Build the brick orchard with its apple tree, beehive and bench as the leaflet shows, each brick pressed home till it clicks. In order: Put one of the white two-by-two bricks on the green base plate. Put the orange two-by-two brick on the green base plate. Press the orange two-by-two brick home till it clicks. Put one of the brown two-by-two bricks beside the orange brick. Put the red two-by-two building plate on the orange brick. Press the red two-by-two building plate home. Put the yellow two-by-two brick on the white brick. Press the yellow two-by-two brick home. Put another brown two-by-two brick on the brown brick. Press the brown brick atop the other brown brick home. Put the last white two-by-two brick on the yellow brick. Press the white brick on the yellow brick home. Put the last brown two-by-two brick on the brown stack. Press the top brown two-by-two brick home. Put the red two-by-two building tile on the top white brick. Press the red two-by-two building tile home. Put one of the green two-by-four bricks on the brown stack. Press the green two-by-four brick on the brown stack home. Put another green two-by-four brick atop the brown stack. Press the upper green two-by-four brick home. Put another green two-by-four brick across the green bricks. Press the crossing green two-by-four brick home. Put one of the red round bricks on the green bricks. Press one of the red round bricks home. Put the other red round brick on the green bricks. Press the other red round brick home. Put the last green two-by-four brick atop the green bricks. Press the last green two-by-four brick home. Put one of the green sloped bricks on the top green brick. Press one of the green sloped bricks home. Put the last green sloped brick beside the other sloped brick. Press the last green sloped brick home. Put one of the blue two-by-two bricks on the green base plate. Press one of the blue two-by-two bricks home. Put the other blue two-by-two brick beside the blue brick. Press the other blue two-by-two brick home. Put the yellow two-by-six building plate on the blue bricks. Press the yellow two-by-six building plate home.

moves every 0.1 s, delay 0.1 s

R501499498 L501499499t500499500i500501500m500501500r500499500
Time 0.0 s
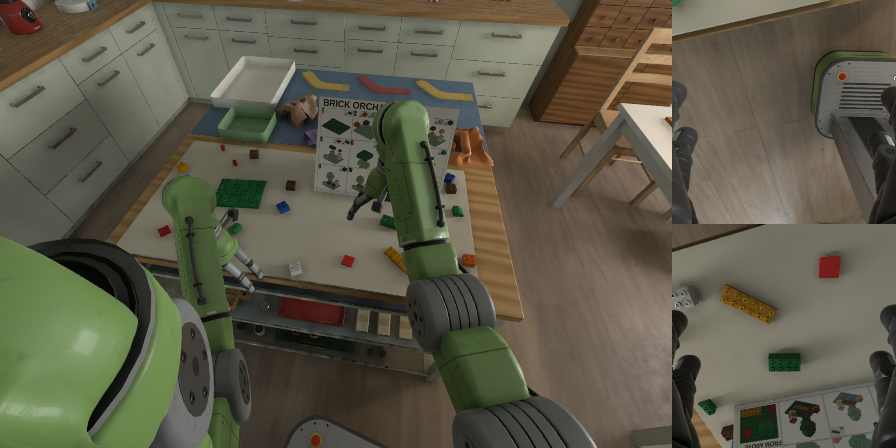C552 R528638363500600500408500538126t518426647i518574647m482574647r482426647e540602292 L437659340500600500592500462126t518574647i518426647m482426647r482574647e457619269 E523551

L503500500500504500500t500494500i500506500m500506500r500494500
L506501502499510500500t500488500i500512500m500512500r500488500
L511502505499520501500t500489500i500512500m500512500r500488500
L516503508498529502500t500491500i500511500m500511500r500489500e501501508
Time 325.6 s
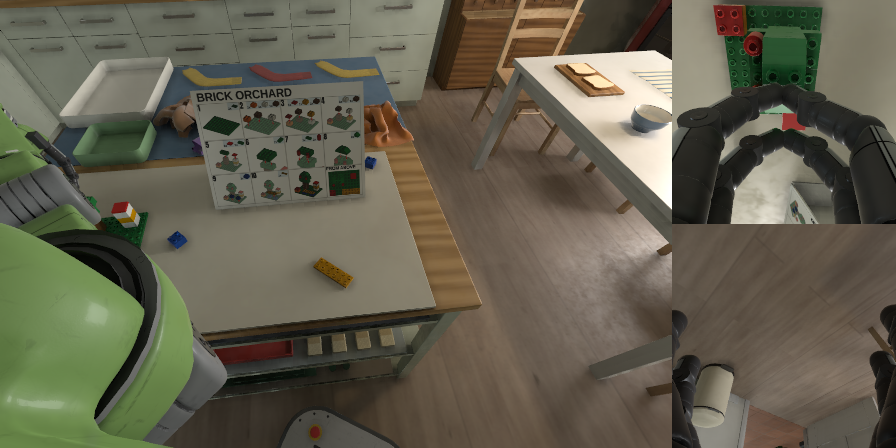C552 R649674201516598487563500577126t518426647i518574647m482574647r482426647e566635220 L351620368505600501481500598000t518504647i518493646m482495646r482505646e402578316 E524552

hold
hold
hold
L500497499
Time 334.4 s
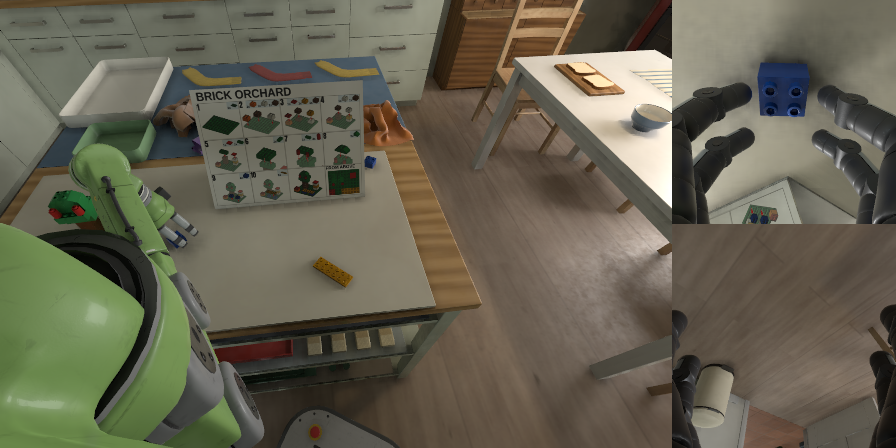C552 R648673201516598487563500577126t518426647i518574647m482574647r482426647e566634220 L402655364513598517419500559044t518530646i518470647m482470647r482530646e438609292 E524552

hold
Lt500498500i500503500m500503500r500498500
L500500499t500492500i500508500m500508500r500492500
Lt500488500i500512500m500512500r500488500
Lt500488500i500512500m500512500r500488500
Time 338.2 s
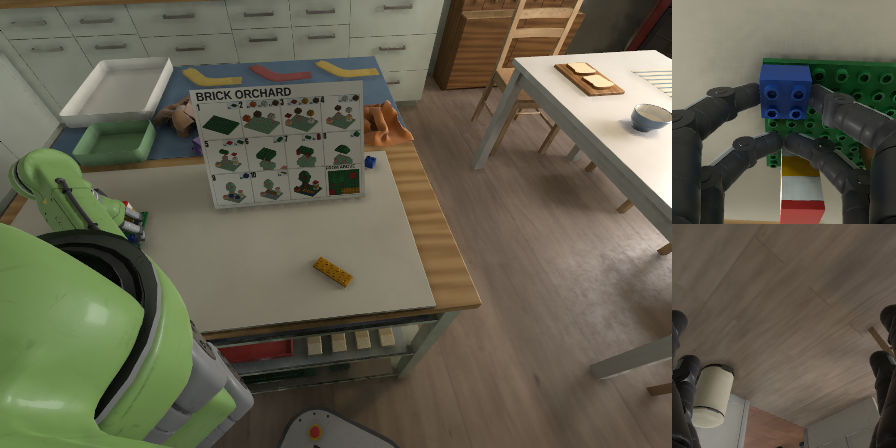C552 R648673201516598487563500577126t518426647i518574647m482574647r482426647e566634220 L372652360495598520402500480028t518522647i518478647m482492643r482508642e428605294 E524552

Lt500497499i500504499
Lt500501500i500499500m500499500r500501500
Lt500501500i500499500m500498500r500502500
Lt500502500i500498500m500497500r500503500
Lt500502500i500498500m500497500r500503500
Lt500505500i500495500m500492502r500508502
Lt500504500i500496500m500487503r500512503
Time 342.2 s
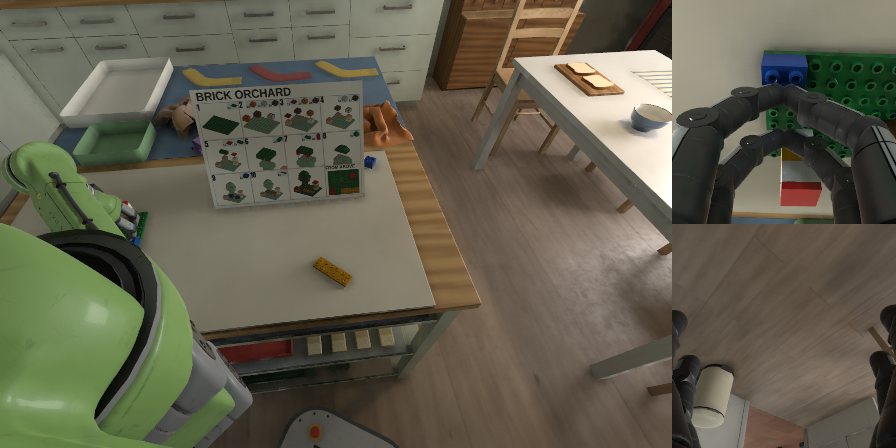C552 R648673201516598487563500577126t518426647i518574647m482574647r482426647e566634220 L372648360495598520402500480000t518504646i518494646m482495647r482505647e428603294 E524552

L501487496
L501477493501499500500
L500466491501496500500m500517491r500483491
L498456493501490500500t500498498i500507496m500508495r500492495
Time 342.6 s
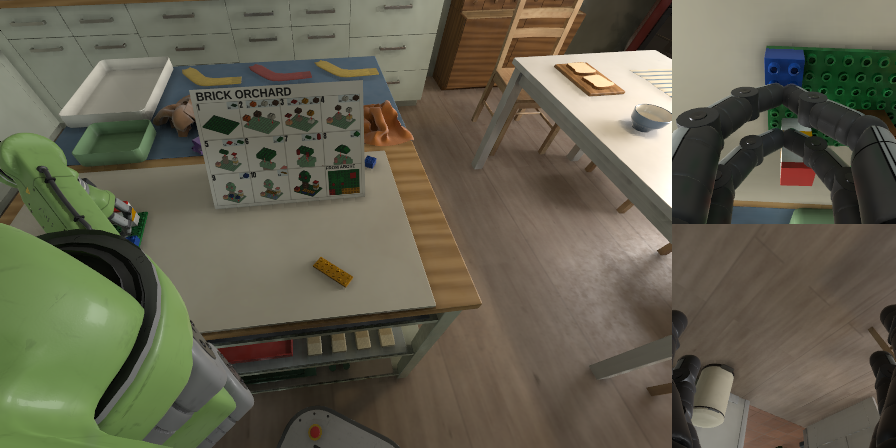C552 R648673201516598487563500577126t518426647i518574647m482574647r482426647e566634220 L372639358495598521402500478000t518504646i518494646m482495647r482505647e428599293 E524552

L494449496501484500500t500514500i500490499m500489499r500511499e495478504
L490444499502480500500t500518500i500478500m500477500r500523500e490478508
Re500501500 L488442500502478501500t500522501i500477502m500477501r500523501e490474510
Re500502500 L487442501502477501500e491466510
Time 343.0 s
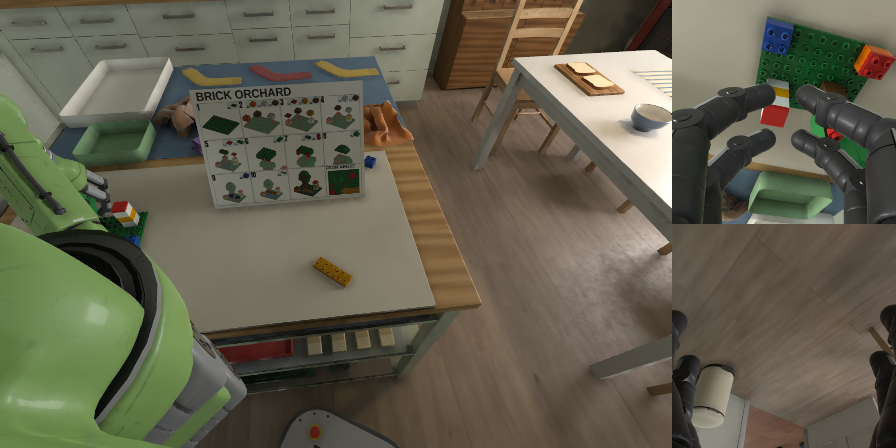C552 R648673201516598487563500577126t518426647i518574647m482574647r482426647e566635220 L369620357489597522410500456022t518519646i518481646m482481646r482519646e427592294 E524552

Re500503500 L487443501502477501500e491464511
Re500502500 L487444501502477502500m500497500e491465512
L489448501502479502500
L492460501502484501500e493475510
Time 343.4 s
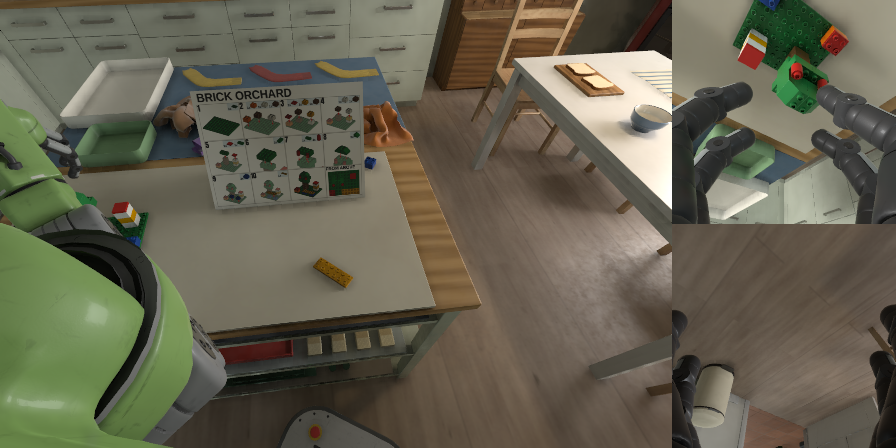C552 R648674201516598487563500577126t518426647i518574647m482574647r482426647e566636220 L363594358479596519432500426043t518529647i518470647m482470647r482530647e422575300 E524552

Re500501500 L494473500501489501500e494485507
L497487499
hold
hold
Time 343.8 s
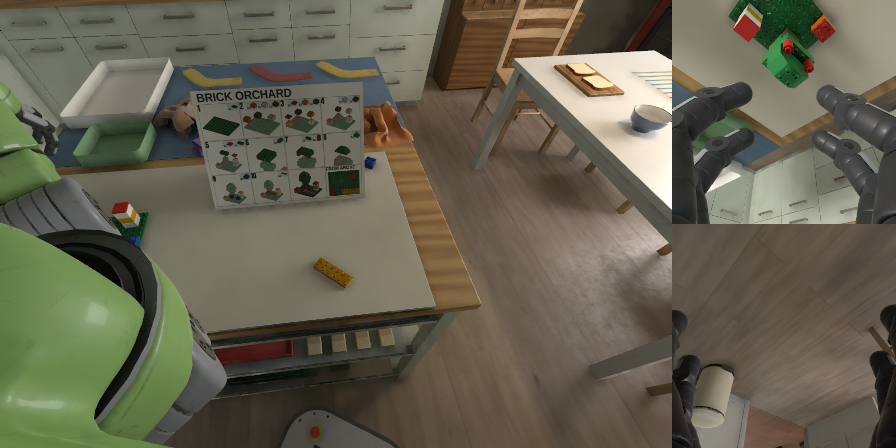C552 R648674201516598487563500577126t518426647i518574647m482574647r482426647e566636220 L361587358477596517440500420043t518529647i518470647m482470647r482530647e420570302 E524552

L500499499
hold
B500500499
B502497491
B506491476
B511485459
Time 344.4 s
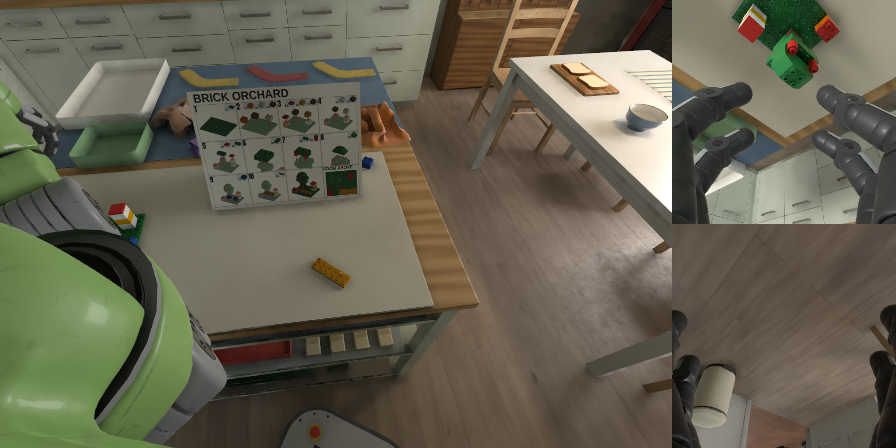C552 R649673201517598487563500577126t518426647i518574647m482574647r482426647e568636220 L361588358477596518440500420043t518529647i518470647m482470647r482530647e422570302 E524552

B514480446
B516476436
B517474431
B517474430
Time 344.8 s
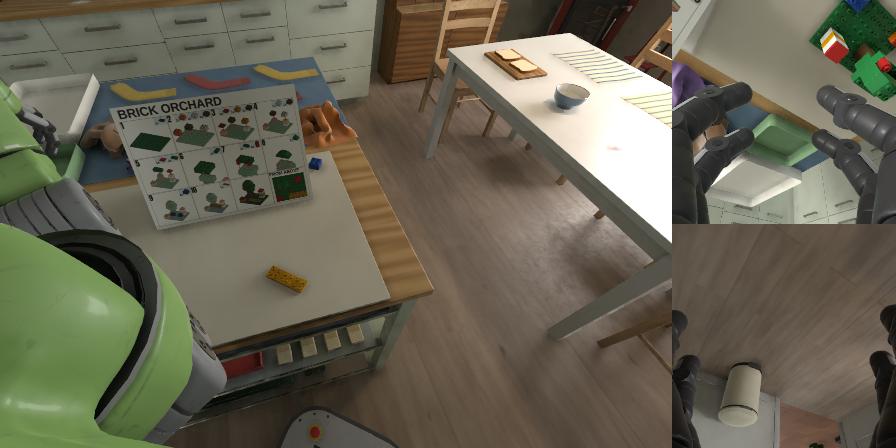C552 R649674201516598487563500577126t518426647i518574647m482574647r482426647e566636219 L361587358477596517439500420043t518529647i518470647m482470647r482530647e420570301 E524552

B516476435
B514479445
B511484457
B506491473
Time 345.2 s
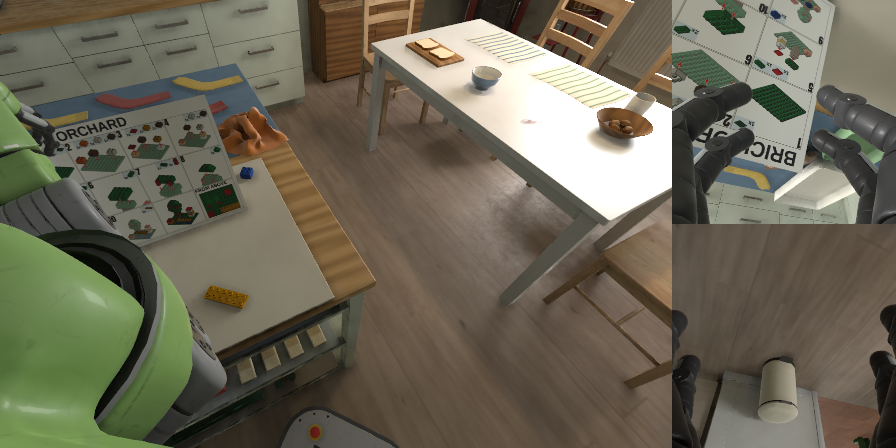C552 R648674201516598487563500577126t518426647i518574647m482574647r482426647e565636220 L361587358477596517440500420043t518529647i518470647m482470647r482530647e419570302 E524552

B503496487
B505497488
B510494475
B516490457
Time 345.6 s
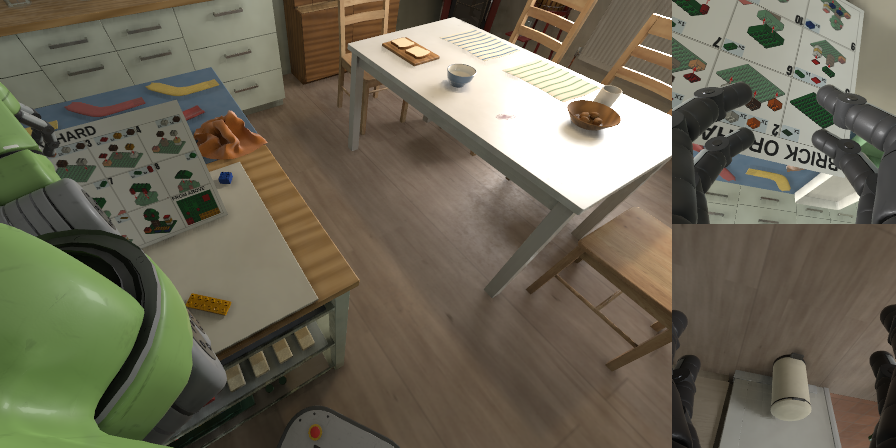C552 R649674201517598487564499577126t518426647i518574647m482574647r482426647e567636221 L361587358477596518440500420043t518529647i518470647m482470647r482530647e420570301 E524552

B521486443
B525484434
B527483430
B526483431
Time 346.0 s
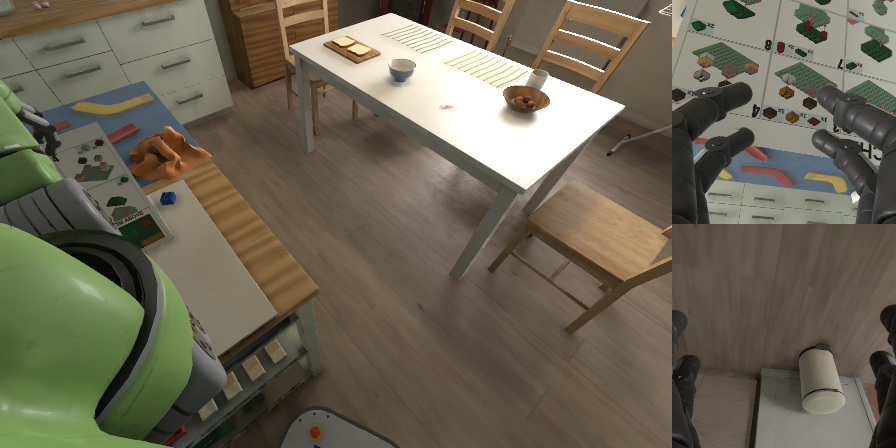C552 R648674201516598487563500577126t518426647i518574647m482574647r482426647e566636219 L361587358477596517439500420043t518529647i518470647m482470647r482530647e420570301 E524552

B523484437
B520487447
B515491460
B508495477
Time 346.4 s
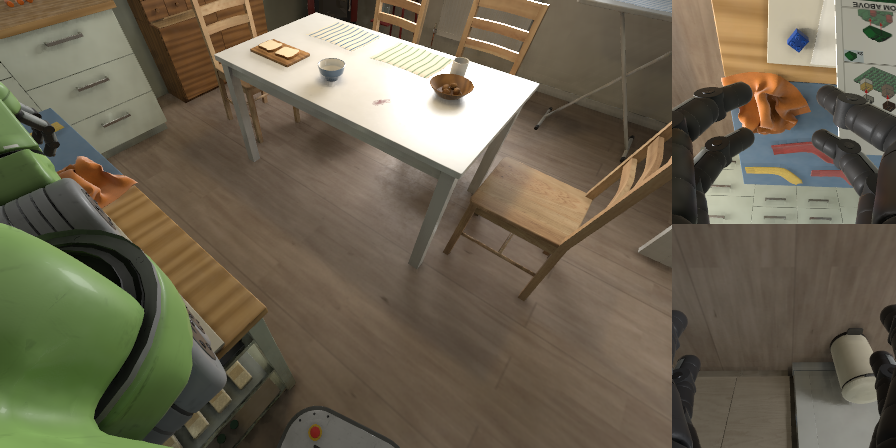C552 R648674201516598487563500577126t518426647i518574647m482574647r482426647e565636219 L361587358477596517440500420043t518529647i518470647m482470647r482530647e419570301 E524552

hold
hold
hold
hold
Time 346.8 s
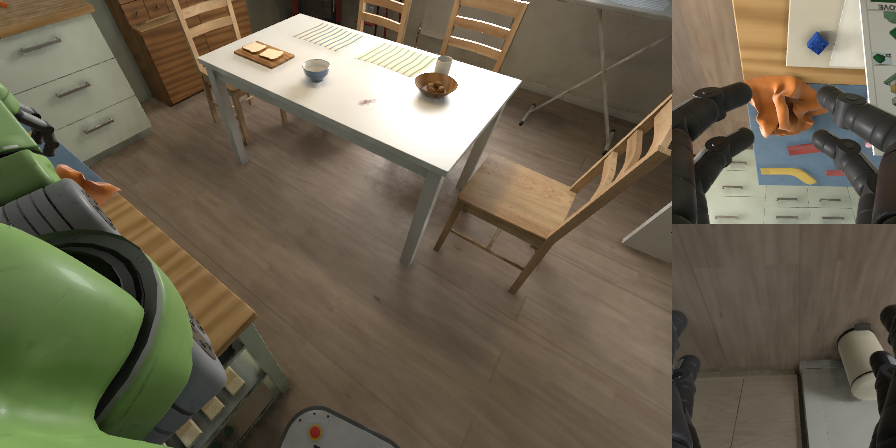C552 R648674201516598487564500577126t518426647i518574647m482574647r482426647e566636220 L361587358477596518440500420043t518529647i518470647m482470647r482530647e421570302 E524552

hold
hold
hold
hold
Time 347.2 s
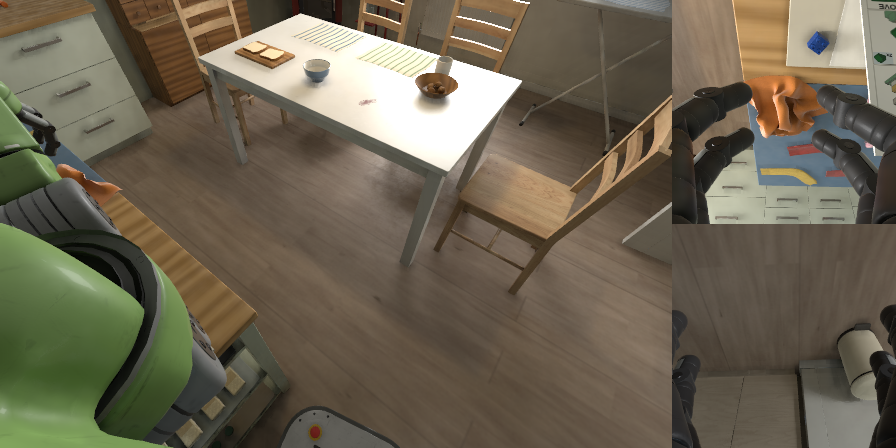C552 R648674201516598487563500577126t518426647i518574647m482574647r482426647e566636220 L361587358477596517440500420043t518529647i518470647m482470647r482530647e420570302 E524552

hold
hold
L498505500500497500500
L495512501500493501500
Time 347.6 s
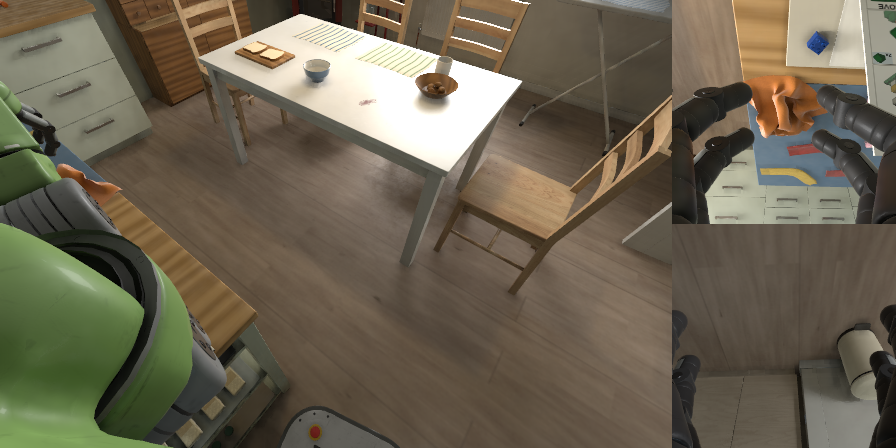C552 R648674201516598487563500577126t518426647i518574647m482574647r482426647e566636220 L361588358477596517441500419043t518529647i518470647m482470647r482530647e420571302 E524552

L491526504501485501500
L486538506502477502500
L483549507501471503500
L481554507501467504500
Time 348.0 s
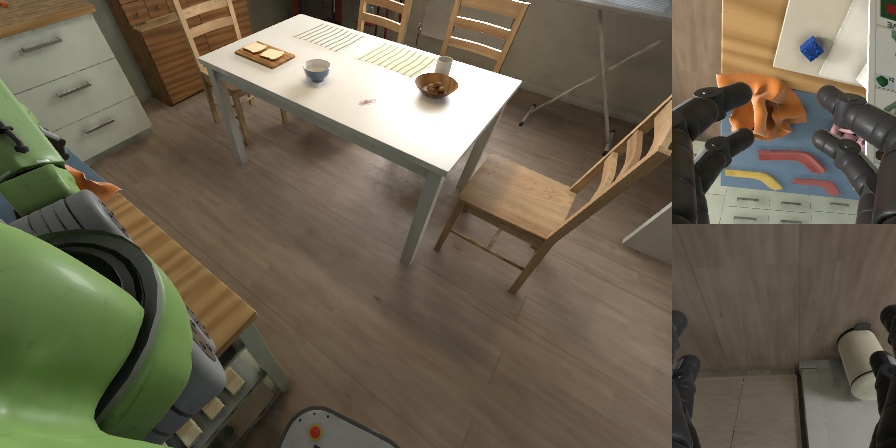C552 R648674201516598487563500577126t518426647i518574647m482574647r482426647e566636220 L355603361471595510468500405043t518529647i518470647m482470647r482530647e420580305 E524552

L479557503501465505500
L478556499501464505500
L477554494500465505500
L475552490500467505500
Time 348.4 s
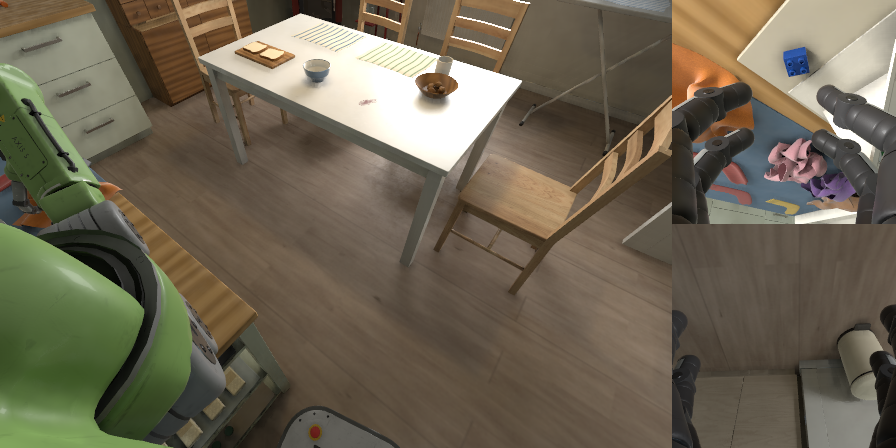C552 R648674201516598487563500577126t518426647i518574647m482574647r482426647e566636220 L345627360465593492519499402043t518529647i518470647m482470647r482530647e417588310 E524552

L475548488500474505500
L478542487500483504500
L483530489500491502500
L488518493
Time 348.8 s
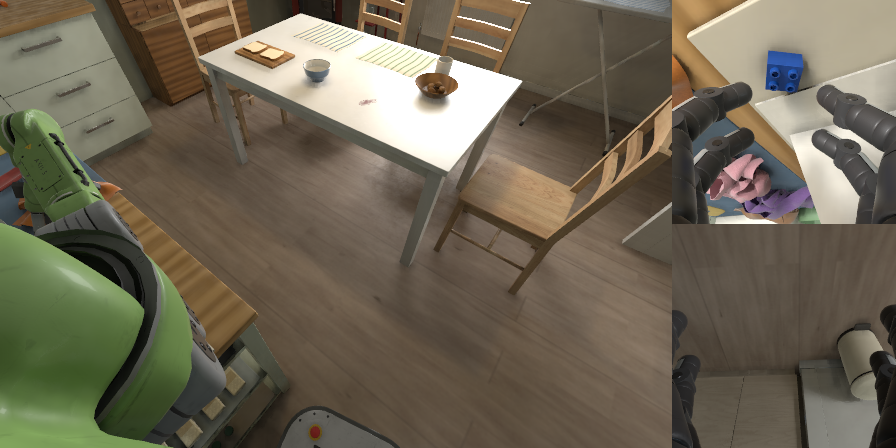C552 R648674201516598487563500577126t518426647i518574647m482574647r482426647e566636220 L336645355465592481546499411043t518530647i518470647m482470647r482530647e412591312 E524552

L494507496501500501500
hold
hold
hold
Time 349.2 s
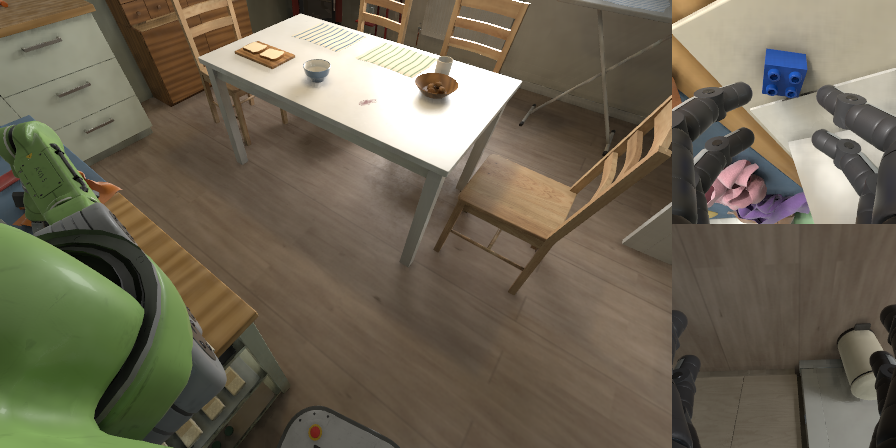C552 R648674201516598487563500577126t518426647i518574647m482574647r482426647e566636220 L335648355464591481546500411043t518530647i518470647m482470647r482530647e411592312 E524552

hold
hold
L496506498500503500500
L493513496500506500500
L494516496500506500500
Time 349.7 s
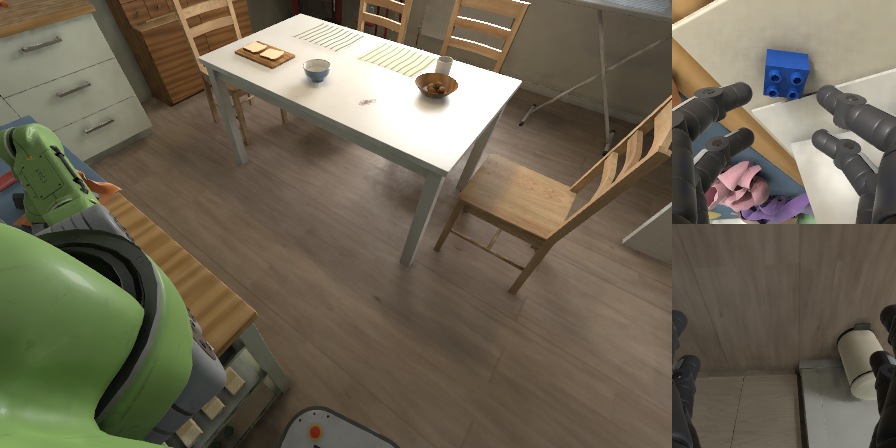C552 R648674201516598487563500577126t518426647i518574647m482574647r482426647e566636220 L333650354463591483542500409043t518530647i518470647m482470647r482530647e411593311 E524552

L497514498
L499508499501501501500
hold
hold
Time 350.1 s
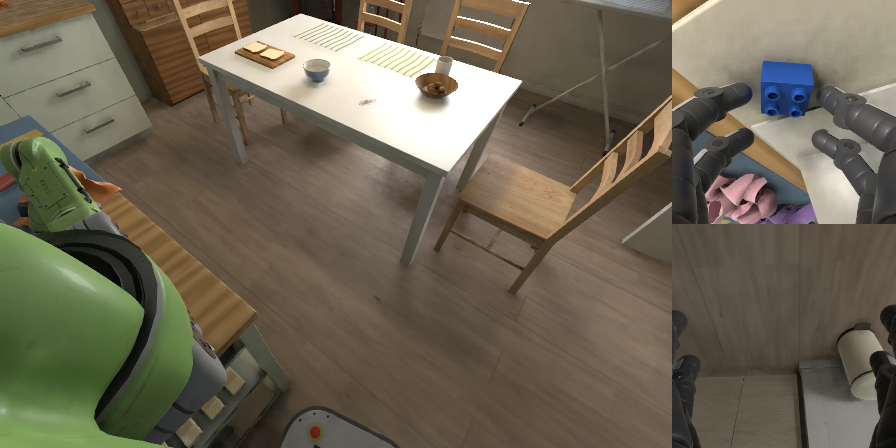C552 R648674201516598487563500577126t518426647i518574647m482574647r482426647e566636220 L332655354462591484539500408043t518530647i518470647m482470647r482530647e411595310 E524552

Lt500497500i500504500m500503500r500497500
Lt500491500i500509500m500509500r500491500
Lt500488500i500513500m500512500r500488500
Lt500489500i500511500m500512500r500488500
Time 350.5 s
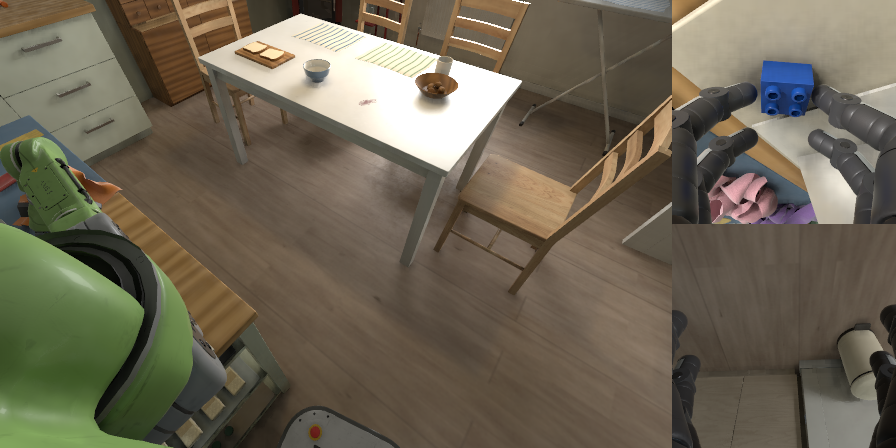C552 R648674201516598487563500577126t518426647i518574647m482574647r482426647e566636220 L332655354462591484539501408032t518524647i518476647m482475647r482525647e411596310 E524552

Lt500498499i500505498m500504499r500496499
Lt500495497i500510495m500505497r500495497
Lt500492496i500515494m500508496r500492496
Li500513496m500507497r500493497
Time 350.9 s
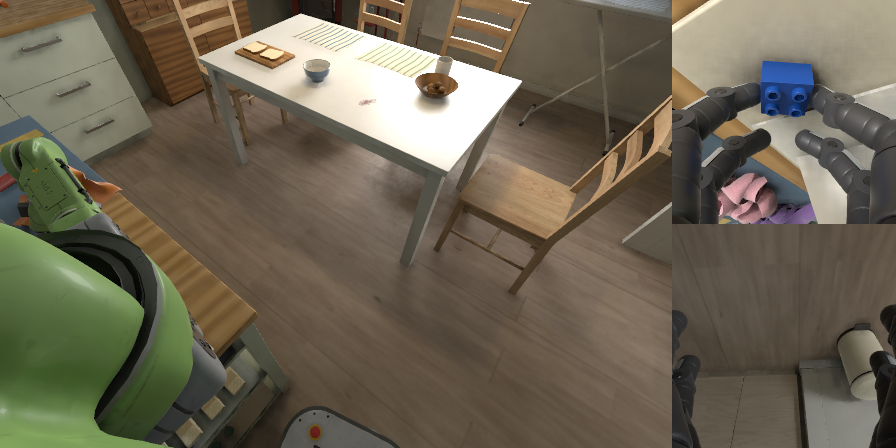C552 R648674201516598487563500577126t518426647i518574647m482574647r482426647e566636220 L332655354462591484539500408027t518522647i518479646m482485644r482514644e411596310 E524552

Lt500488497i500514496m500506498r500494498
hold
Lt500489497
hold
hold
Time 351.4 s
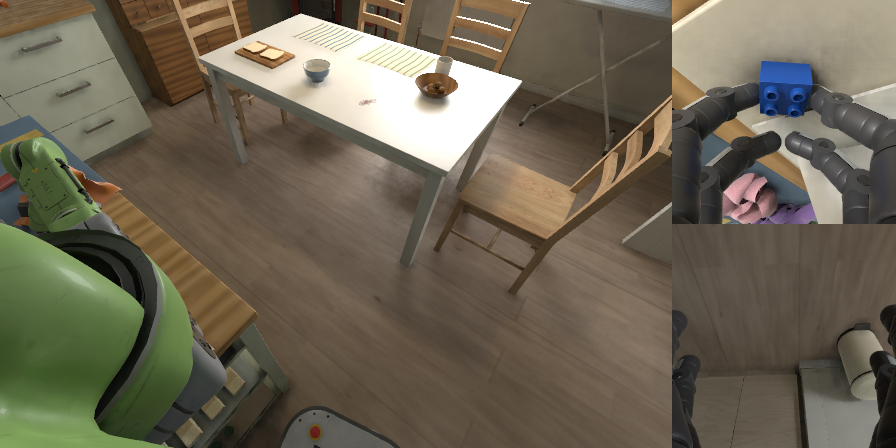C552 R648674201516598487563500577126t518426647i518574647m482574647r482426647e566636220 L332655354462591484539500408027t518521647i518478647m482491642r482509642e411596310 E524552

L503494500
L508486502
L518475505500501500500e510500500
L527466507500503500500
L536462501499510501500
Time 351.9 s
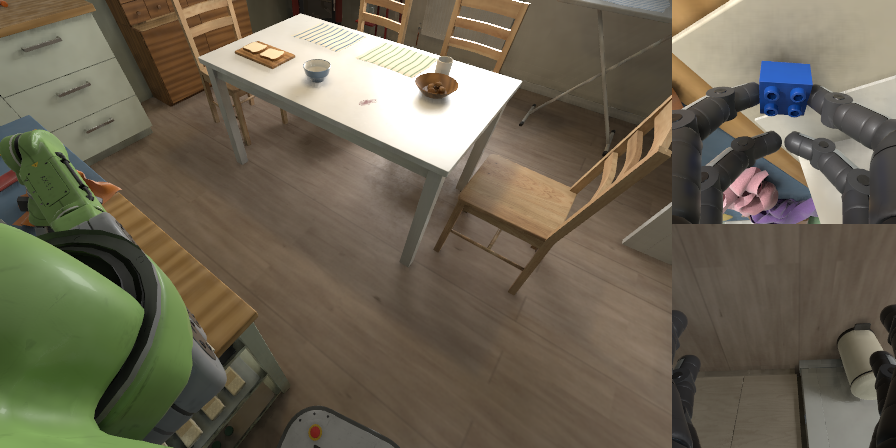C552 R649674201516598487563500577126t518426647i518574647m482574647r482426647e566636220 L336649356462591485539501408027t518521647i518478647m482491642r482509642e413596310 E524552

L542460493499518502500
L543462479499525503500
L539462469498530504500
L523462464498532504500
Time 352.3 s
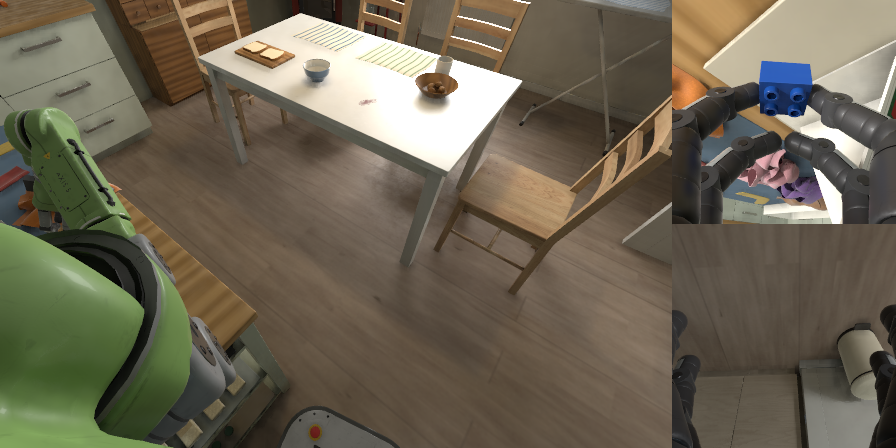C552 R648674201516598487563500577126t518426647i518574647m482574647r482426647e566636220 L354631352455589497509501400027t518521647i518478647m482491642r482509642e430604296 E524552

L505463465499531503500
L492472474499525502500
L487482485499516501500
L490491493500508501500
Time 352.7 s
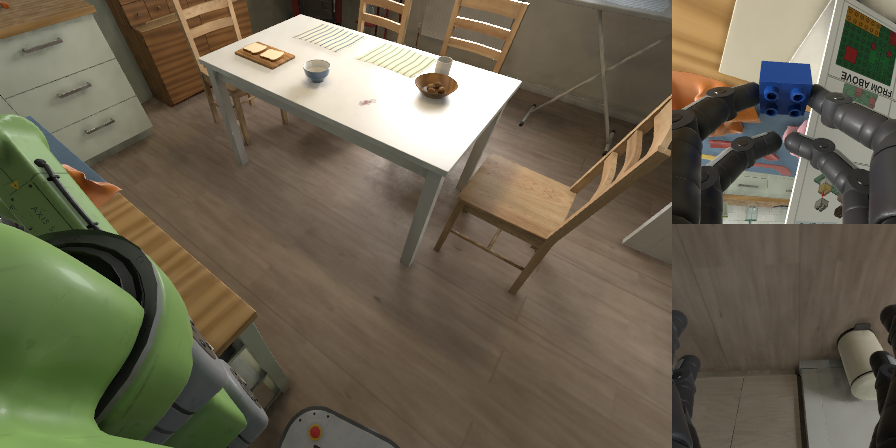C552 R648674201516598487563500577126t518426647i518574647m482574647r482426647e565636221 L356619342452587514472500404027t518521647i518478647m482491642r482509642e433605288 E524552

hold
L500499499499500500500
hold
hold
